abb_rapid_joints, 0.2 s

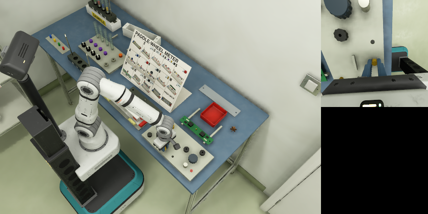R joints 60 9 119 0 51 -150, 267 -362 16, 0 -1 -100, -100 0 0, 15. Torso joints 352. Base. Camera -207 -819 1356, 39 40 -83, 72 -69 0
MoveAbsJ [60.1,9.5,119.1,-0.2,51.2,-149.9], vmax, fine, tool0;
g_MoveTo 14.9;
Set_torso [351.8];
Set_base [0.0,0.0,0.0];

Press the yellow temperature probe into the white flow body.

MoveAbsJ [60.0,9.5,119.0,-0.2,51.2,-149.9], vmax, fine, tool0;
g_MoveTo 8.5;
Set_base [0.1,0.0,0.0];
